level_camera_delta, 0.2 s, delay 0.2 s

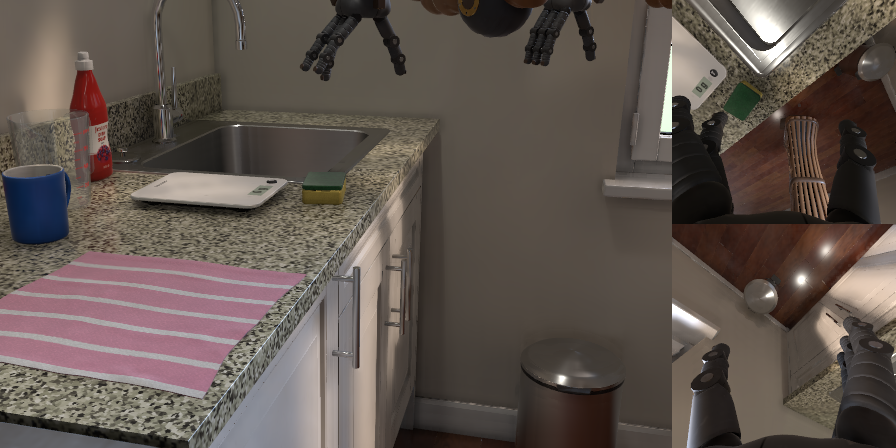R 456 148 1574, 0 100 0, -86 0 -50, 126, tips 0 -75 145, 23 74 147, 0 74 147, -23 74 147. L 47 149 1336, 0 100 0, 86 0 50, 126, tips 0 76 145, 23 -100 131, 0 -74 147, -23 -100 131. Camera 1263, 0 30 95, 100 0 0

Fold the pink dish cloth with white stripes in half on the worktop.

R500501500 L497501486511500502482t500487500i500498497m500513500r500498497
